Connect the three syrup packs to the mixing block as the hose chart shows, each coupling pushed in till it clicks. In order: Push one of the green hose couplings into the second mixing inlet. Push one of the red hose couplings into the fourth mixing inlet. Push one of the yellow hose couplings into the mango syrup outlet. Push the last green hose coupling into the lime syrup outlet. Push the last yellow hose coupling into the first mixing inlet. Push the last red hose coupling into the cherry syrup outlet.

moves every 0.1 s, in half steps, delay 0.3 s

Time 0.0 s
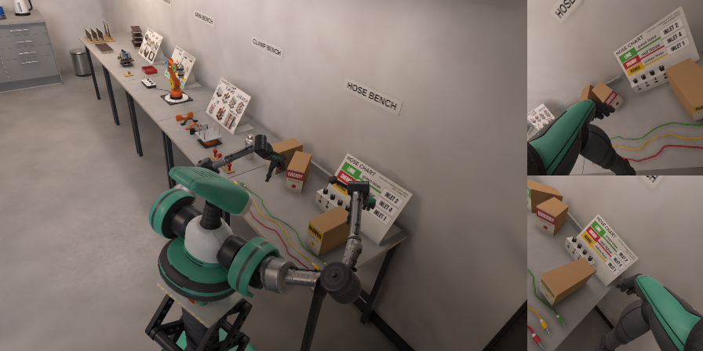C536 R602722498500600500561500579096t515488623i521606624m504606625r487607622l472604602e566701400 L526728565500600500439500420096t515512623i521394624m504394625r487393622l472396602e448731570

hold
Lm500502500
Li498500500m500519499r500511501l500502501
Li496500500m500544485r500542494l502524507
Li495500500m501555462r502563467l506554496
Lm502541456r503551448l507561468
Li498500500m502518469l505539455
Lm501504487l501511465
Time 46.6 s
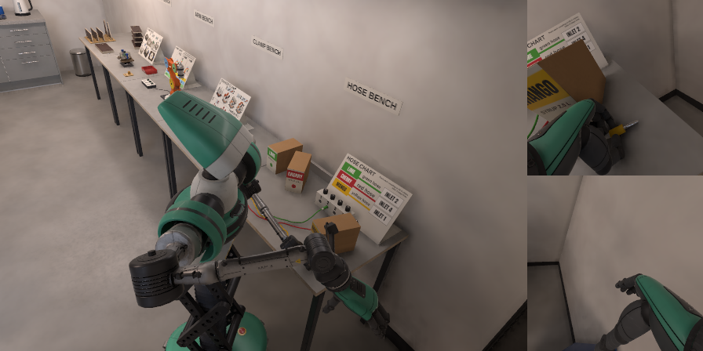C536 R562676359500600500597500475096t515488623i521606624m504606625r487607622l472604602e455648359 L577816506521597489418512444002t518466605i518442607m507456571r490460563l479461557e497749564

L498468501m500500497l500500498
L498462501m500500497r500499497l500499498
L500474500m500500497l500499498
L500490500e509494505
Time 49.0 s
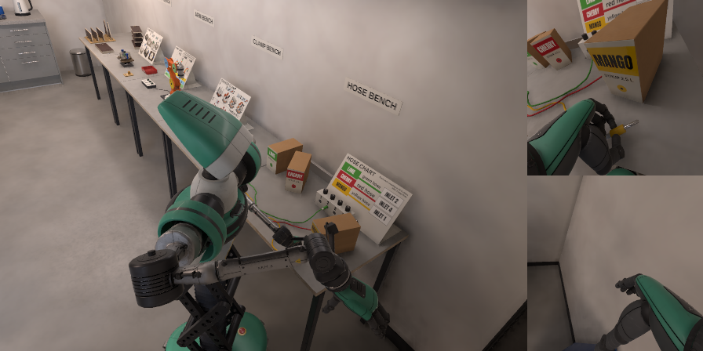C536 R562676359500600501597500475096t515488623i521606624m504606625r487607622l472604602e455648359 L557809517522596481467489406002t518466606i519442608m507455563r490457556l478458551e481750564

L499494513488466507500
L500494511490466506500
L502494510489466504500e498510475
L501496508489464504500e499508477
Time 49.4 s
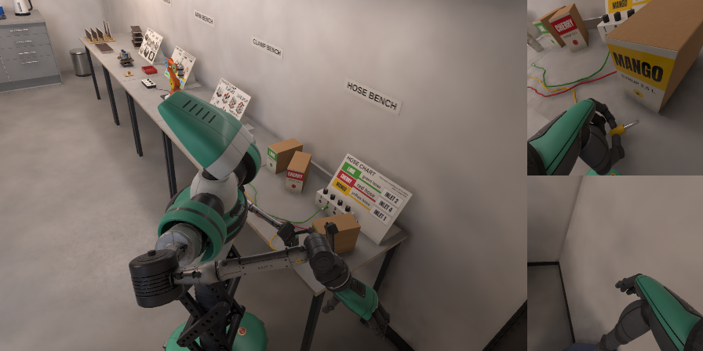C536 R562676359500600500597500475096t515488623i521606624m504606625r487607622l472604602e455648359 L557808521524595478495478403002t518466606i520442608m507455563r490457556l478458551e477752559

L500496506489466504500
L500496504489468504500
L500498504491472504500
L501498502493478503500
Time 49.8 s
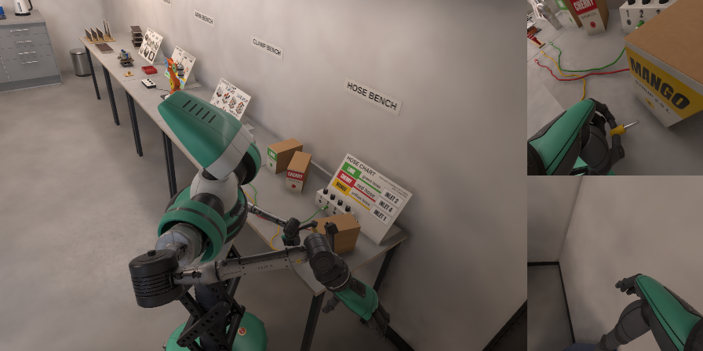C536 R562676359500600500597500475096t515488623i521606624m504606625r487607622l472604602e455648359 L557807523526594477518472406002t518466606i520442608m507455563r490457556l478458551e477753555

L500500500495486504500
hold
hold
hold
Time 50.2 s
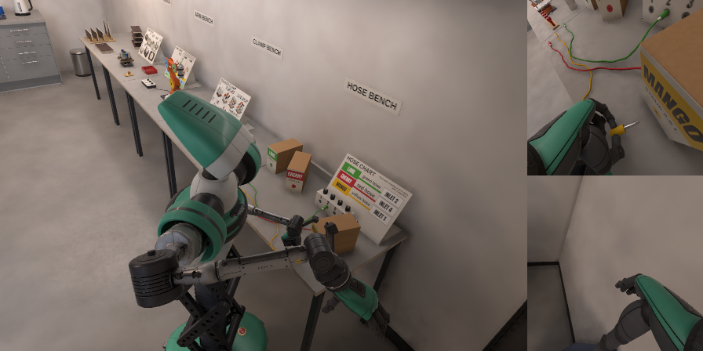C536 R562676359500600500597500475096t515488623i521606624m504606625r487607622l472604602e455648359 L557806523528593476535466413002t518466606i520442608m507455563r490457556l478458551e476755550

L512500504499500498500
L525500507499498498500
L530500510
L527500508500496500500
L522500506
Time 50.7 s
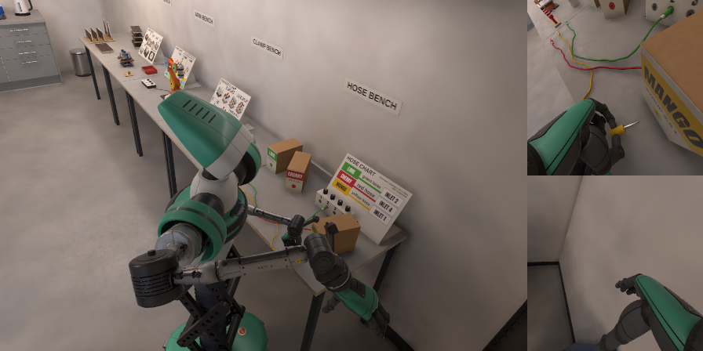C536 R562676359500600500597500475096t515488623i521606624m504606625r487607622l472604602e455648359 L558807523528593475536466413002t518466606i520442608m507455563r490457556l478458551e477755548

L517500506
L513498506
L510498504
L510500504
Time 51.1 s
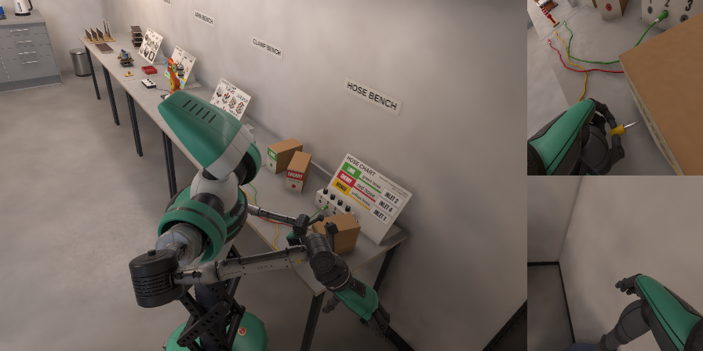C536 R562676359500600500597500475096t515488623i521606624m504606625r487607622l472604602e455648359 L564807525529593476538466414002t518466606i520442608m507455563r490457556l478458551e481756547

L512500504
hold
hold
hold
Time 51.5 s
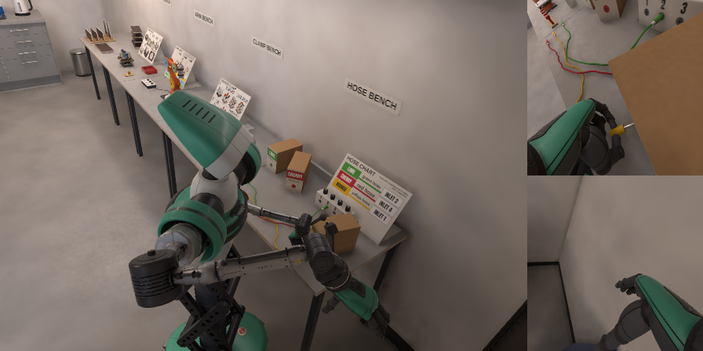C536 R562676359500600500597500475096t515488623i521606624m504606625r487607622l472604602e455648359 L566807526529593476538466414002t518466606i520442608m507455563r490457556l478458551e483756547

L506498504
L513500506
L520500507
L523498508t502493497i500508496
